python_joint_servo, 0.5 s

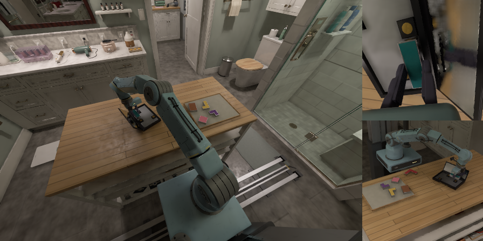R joints -11 61 27 56 -52 99 -16, 639 238 50, -25 -8 -96, -33 95 0, 25. Torso joints 511. Camera 11 156 634, 60 -24 -77, -38 -93 0
arm.servo_j([-0.190, 1.071, 0.475, 0.980, -0.903, 1.733, -0.272])
arm.gripper.move(0.025)
torso.move(0.511)

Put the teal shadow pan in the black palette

arm.servo_j([-0.185, 1.080, 0.478, 1.000, -0.892, 1.693, -0.247])
arm.gripper.move(0.000)
